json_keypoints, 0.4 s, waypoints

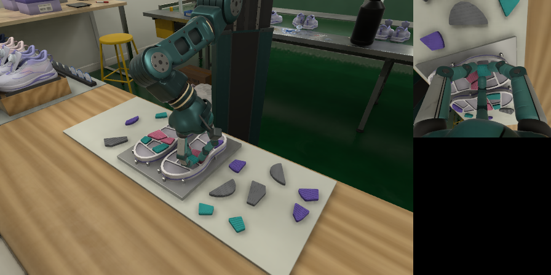R 452 -294 890, 0 0 -100, -9 -100 0, 24, tips 0 -20 152, 18 10 152, -18 10 152. Base. Camera 934 -347 1300, -79 15 -59, 19 98 -1
{"arm": {"points": [452.6, -293.5, 1009.9, 454.0, -271.6, 889.9, 450.1, -315.7, 889.9], "thumb": [0.0, -20.0, 151.9], "index": [18.1, 10.4, 152.1], "middle": [-17.7, 10.2, 152.1]}, "base": [0.0, 0.0, 0.000]}

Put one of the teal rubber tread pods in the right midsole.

{"arm": {"points": [454.8, -293.9, 1002.5, 455.6, -279.4, 882.5, 453.0, -308.7, 882.5], "thumb": [0.0, -18.0, 150.9], "index": [15.2, 7.5, 150.2], "middle": [-15.8, 8.3, 151.1]}}
